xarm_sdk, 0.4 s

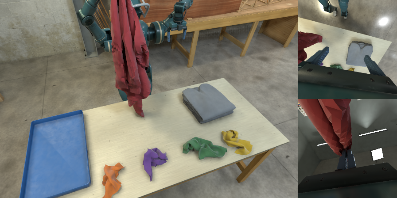R 473 -147 1760, 100 0 8, 0 100 0, 4. L 337 246 1342, 0 0 -100, 0 100 0, 110. Base. Camera 1432 -355 1938, -67 24 -70, 34 94 0
right.set_servo_cartesian([473.3, -147.5, 1760.5, 0.1, 85.4, 0.1])
right.set_gripper_position(31)
left.set_servo_cartesian([336.6, 246.5, 1342.0, 180.0, 0.0, -179.9])
left.set_gripper_position(850)
base.move(0.0, 0.0, 0.0)

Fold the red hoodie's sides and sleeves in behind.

right.set_servo_cartesian([472.7, -147.3, 1761.8, -0.8, 85.0, -0.9])
right.set_gripper_position(0)
left.set_servo_cartesian([336.1, 246.6, 1342.2, 180.0, 0.0, -179.9])
base.move(-0.1, -0.1, 0.0)
